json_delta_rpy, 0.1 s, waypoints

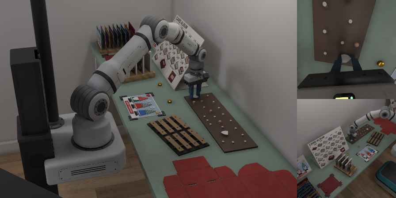R 625 362 26, 1 1 -100, -97 -26 -1, 30. Base. Camera -108 -1360 1035, 24 84 -48, 96 -28 0

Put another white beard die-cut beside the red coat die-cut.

{"arm": {"position": {"x": -5.3, "y": 0.1, "z": 14.8}, "rotation": {"roll": 0.0, "pitch": -0.1, "yaw": -0.5}, "grip": 0.26}, "base": {"forward": 0.3, "left": 0.0, "turn_left": 0.0}}
